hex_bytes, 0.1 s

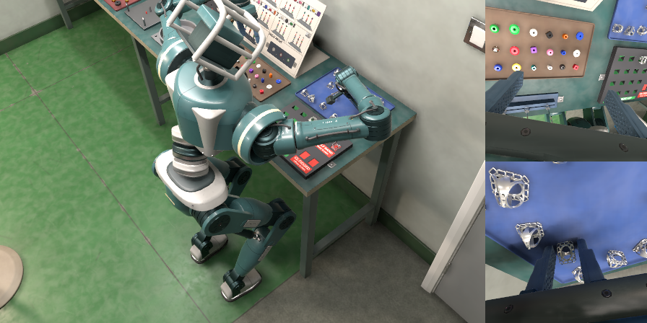R 347 1321 1267, 37 91 16, -40 0 92, 30. L -48 1146 1500, 20 94 -27, 50 -33 -80, 110. Base. Camera 1343, -5 78 62, 100 7 0

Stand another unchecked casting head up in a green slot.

800800800800800800D55800800800800800800000800800800
